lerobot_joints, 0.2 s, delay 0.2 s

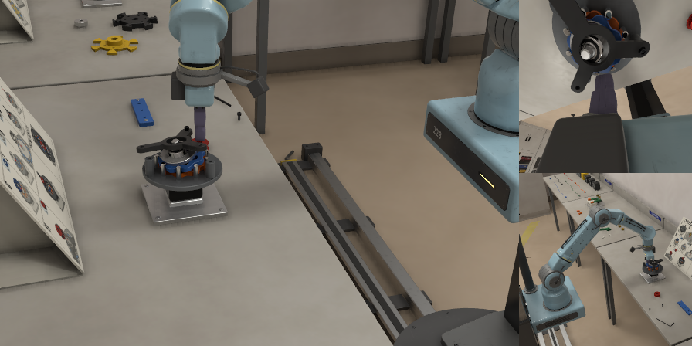R joints -6 46 -5 85 -11 58 -1, 649 28 127, 0 0 -100, -26 -97 0, 0. Torso joints 531. Base. Camera 921 1213 743, -26 -83 -49, -96 29 2
{"j1.pos": -5.7, "j2.pos": 45.7, "j3.pos": -4.8, "j4.pos": 84.5, "j5.pos": -11.0, "j6.pos": 58.4, "j7.pos": -1.2, "grip.pos": 0, "t1.pos": 531.0, "forward.pos": 0.0, "left.pos": 0.0, "turn_left.pos": 0.0}

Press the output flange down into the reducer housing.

{"j1.pos": -5.6, "j2.pos": 46.3, "j3.pos": -4.7, "j4.pos": 85.0, "j5.pos": -10.6, "j6.pos": 57.0, "j7.pos": -0.9, "grip.pos": 1, "t1.pos": 531.1, "forward.pos": 0.0, "left.pos": 0.0, "turn_left.pos": 0.0}
